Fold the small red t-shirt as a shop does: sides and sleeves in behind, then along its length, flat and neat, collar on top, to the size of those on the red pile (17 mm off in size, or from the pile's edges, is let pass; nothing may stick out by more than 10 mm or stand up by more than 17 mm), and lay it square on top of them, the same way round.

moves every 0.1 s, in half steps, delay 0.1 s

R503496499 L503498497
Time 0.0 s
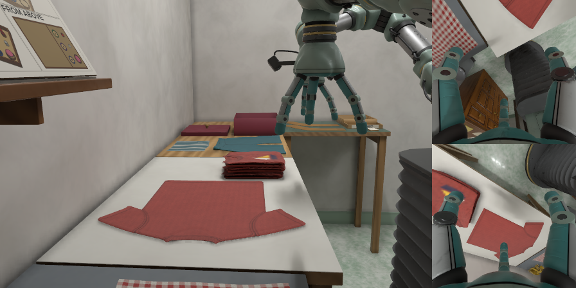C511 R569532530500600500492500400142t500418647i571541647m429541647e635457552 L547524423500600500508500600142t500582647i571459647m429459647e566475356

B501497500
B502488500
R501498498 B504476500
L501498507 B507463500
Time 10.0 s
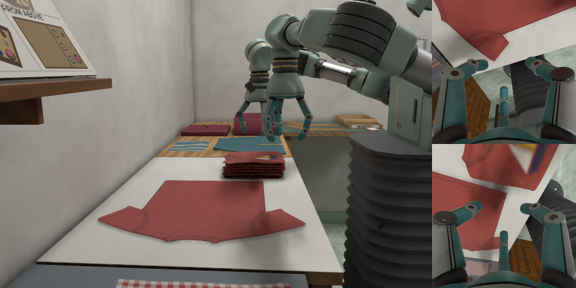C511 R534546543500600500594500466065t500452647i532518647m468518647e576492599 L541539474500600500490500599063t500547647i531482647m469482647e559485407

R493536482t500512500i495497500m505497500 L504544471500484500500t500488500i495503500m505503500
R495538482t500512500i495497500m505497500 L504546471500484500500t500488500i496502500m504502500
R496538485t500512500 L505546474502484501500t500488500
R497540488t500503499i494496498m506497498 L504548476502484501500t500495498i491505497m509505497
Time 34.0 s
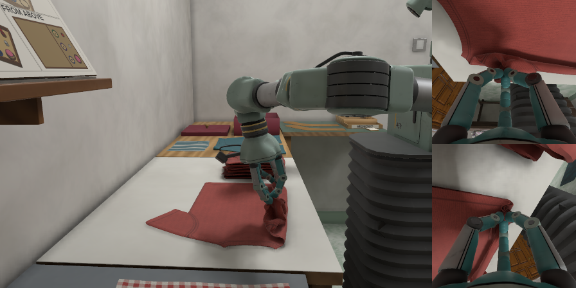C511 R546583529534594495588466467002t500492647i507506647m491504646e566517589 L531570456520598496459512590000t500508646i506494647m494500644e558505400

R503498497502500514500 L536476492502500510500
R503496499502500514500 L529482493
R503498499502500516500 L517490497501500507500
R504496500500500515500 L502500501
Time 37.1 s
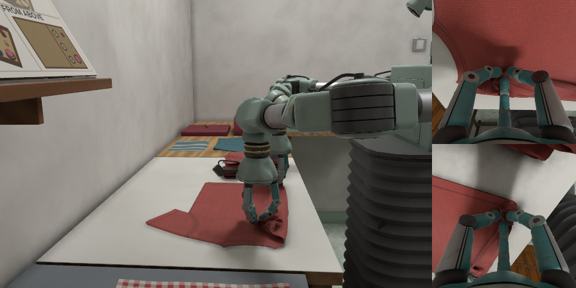C511 R546584529500600500594500466023t500479646i516510645m483510646e569516595 L522584456500600499458501591023t500520646i517491646m483491645e558513397

Rt500497500i504502501m496502501 Lt500503501i504498501m496497502
Rm500500501 Lm500500501
Rt500501500m501499500
Li499500500
L502498501
R498498499 L497498501
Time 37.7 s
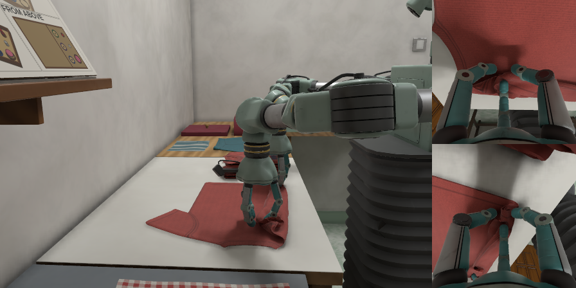C511 R546584529500600500594500466030t500477646i520512646m480511646e569516595 L522583456500600499458501591030t500523647i520489647m480489647e558513397

R496498498 L495498502
R493498497 L493498501
R493498497 L490498502
R492498499 L488498501
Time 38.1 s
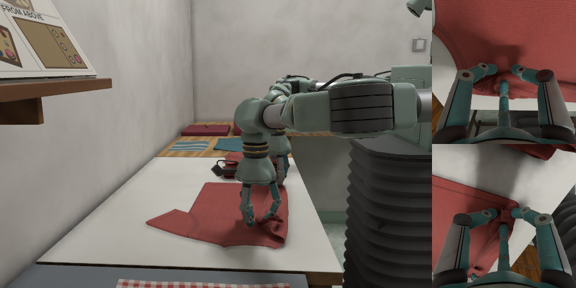C511 R545584529500600500594500466030t500477646i520512646m480511646e569516594 L521584456501600499458501591030t500523647i520489647m480488647e558513397

R492498499 L488498501
R492498499 L488498501
R492498499 L490496502
R492496499 L490496502
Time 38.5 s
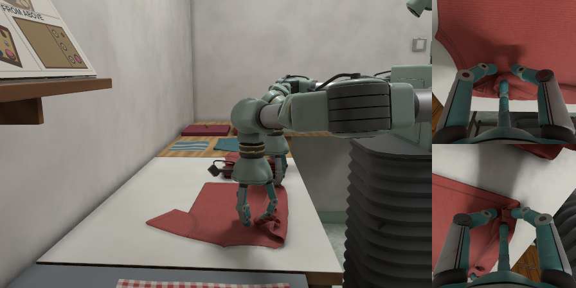C511 R543584528500600500594500466030t500477646i520512646m480511646e568516593 L519584457501600499458501591030t500523647i520489647m480488647e557513398

R494496499
hold
Lm500500499
hold
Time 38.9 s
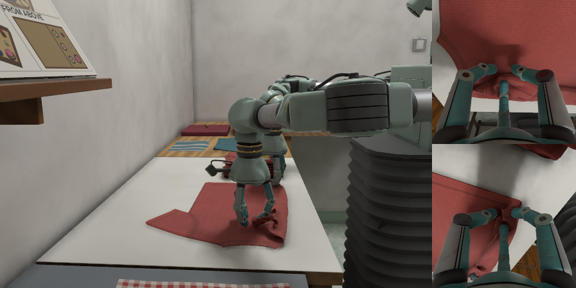C511 R542584528500600500594500466030t500477646i520512646m480511646e568516593 L518583457501600499458501591030t500523647i520489647m480489646e557513399

Lm499500499
L502498501m499500500
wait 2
R500498500 L497498501
R497498501 L495498502
R495498502 L490498502m501500501
R493498501 L490498502
R492498503 L488498501
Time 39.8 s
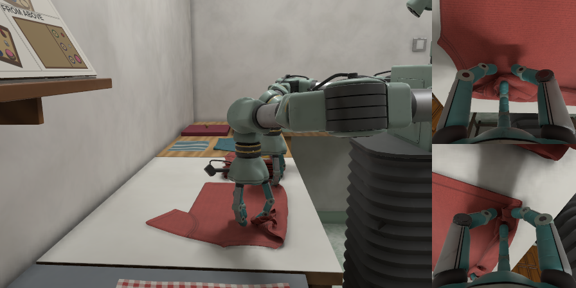C511 R541584528500600500594500466030t500477646i520512646m480511646e568516593 L517584457501600499458501591030t500523647i520489647m480488646e557513400

R490498502 L486498502
R489498504 L484498502
R488500503 L481498503
R488500503 L479498504
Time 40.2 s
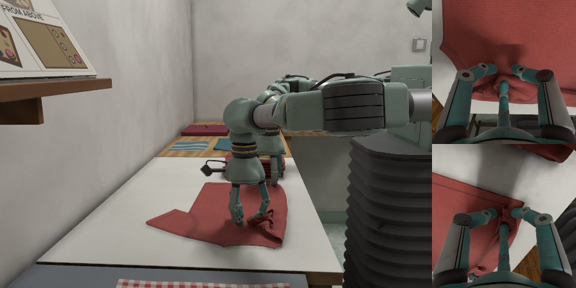C511 R540584528500600500594500466030t500477646i520512646m480511646e568516592 L515584457501600499458501591030t500523647i520489647m480488647e556513401

R488500503 L481498504m500501499
R488498503 L479498504
R487498505 L481498503
R486498502 L479498504m499499500
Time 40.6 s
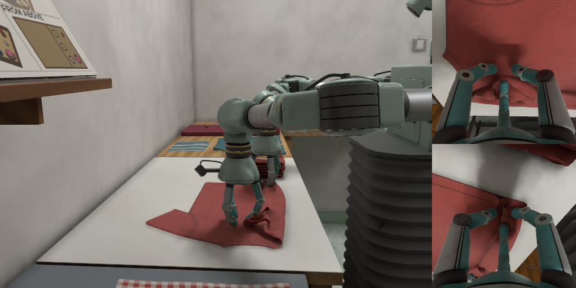C511 R538584529501600500594499466030t500477646i520512646m480511646e567516592 L512584458501600499458501591029t500523647i520489647m481489646e555513404

R486498502 L481498504
R488498503 L481498504
R488498503 L481498503
R489498504 L484498502
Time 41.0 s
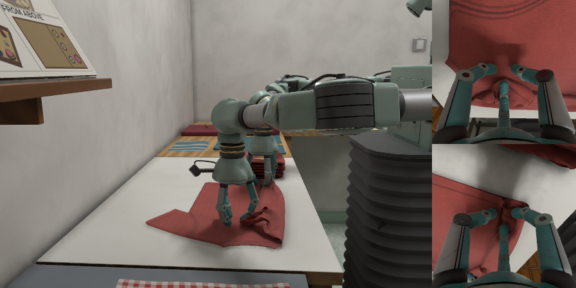C511 R535584529501600500594499466030t500477646i520512646m480511646e567516591 L508584458501600499458501591030t500523647i520489647m480488646e554514406

R490498502 L486498502
R492498503 L488498501
R495498502 L490498502
hold
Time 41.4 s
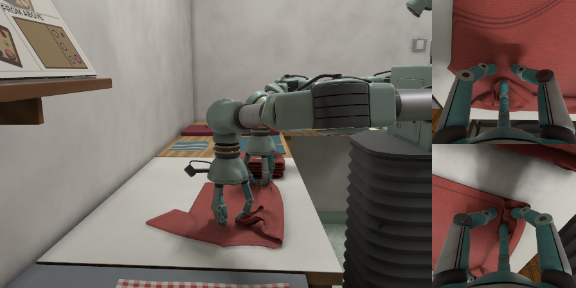C511 R533584530501600500594500466030t500477646i520512646m480511646e567516591 L505584459501600499458501591030t500523647i520489647m480488646e553514408

hold
hold
Ri499500500
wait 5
R500490500 L500488500
R497482501 L500480500
